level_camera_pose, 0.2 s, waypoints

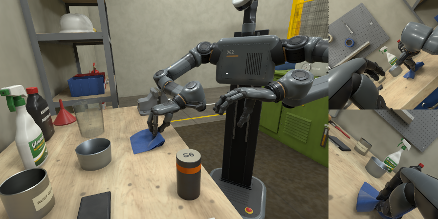R -48 305 634, -38 92 -11, -87 -40 -29, 0, tips 15 36 124, 24 49 124, 6 49 125, -13 47 121. L 205 218 551, -57 82 -4, 82 57 7, 84, tips 17 4 124, 28 -97 125, 6 -97 125, -17 -97 121. Camera 355, -1 32 95, 100 4 0
R488576409462592489413460471000t500500500i500500500m500500500r500500500 L551555388443582496582557507084t500500500i500500500m500500500r500500500

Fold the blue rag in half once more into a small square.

R488576409462592489413461471001t506534484i498479490m500489494
